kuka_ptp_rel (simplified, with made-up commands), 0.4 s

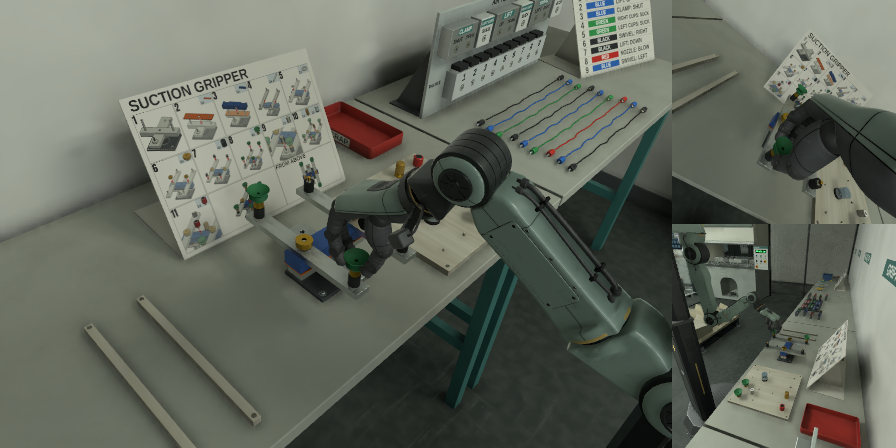R joints 54 -2 127 -9 -86 8, 340 -379 136, -1 -6 -100, 42 -91 6, 22, tips 20 35 148, 31 76 150, 8 76 149, -13 52 67. Torso joints 749. Base. Camera 611 143 669, -32 -71 -62, -93 36 6

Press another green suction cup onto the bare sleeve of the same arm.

PTP_REL {A1 0.30, A2 0.22, A3 0.21, A4 0.65, A5 -0.28, A6 -0.91}
GRIP(23.6)
SET_thumb({thumb_x -1.0, thumb_y -13.5, thumb_z 3.5})
SET_index({index_x 1.5, index_y 9.0, index_z 2.1})
SET_middle({middle_x 0.3, middle_y 8.1, middle_z 2.4})
